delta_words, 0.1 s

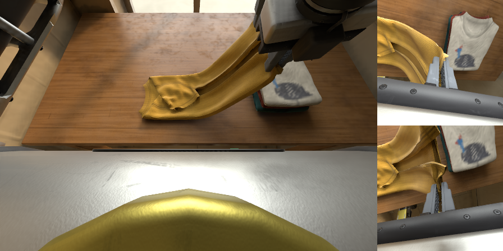R 169 194 205, 18 95 24, 98 -19 0, 8. L 169 194 341, 19 98 0, 98 -19 0, 6. Base. Head 0 69. Camera 1222, 0 93 36, 100 0 0

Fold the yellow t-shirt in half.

R up 28 tipleft 1 close 1 L right 1 up 28 tipleft 1 close 2 B500500500
